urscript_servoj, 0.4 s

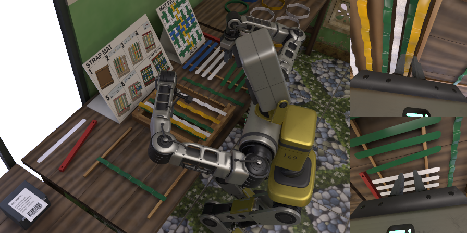R joints 95 102 -76 120 -81 107 -145, 274 -442 88, 0 0 -100, 26 97 0, 25. L joints 102 14 -88 91 102 -95 63, 418 -2 91, 0 0 -100, 26 97 0, 18. Torso joints 236. Base. Camera 83 900 1206, 21 -62 -76, -95 -32 0
servoj([1.6636, 1.7732, -1.3340, 2.1010, -1.4165, 1.8615, -2.5328]) # right
rq_move(198) # right
servoj([1.7844, 0.2387, -1.5396, 1.5803, 1.7799, -1.6518, 1.0933]) # left
rq_move(213) # left
set_torso([0.236])
set_base([0.000, 0.000, 0.0000])

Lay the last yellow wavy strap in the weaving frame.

servoj([1.7781, 0.0069, -1.5249, 1.4343, 1.7695, -1.6434, 1.1791]) # left
rq_move(224) # left
set_base([0.000, 0.000, -0.0003])
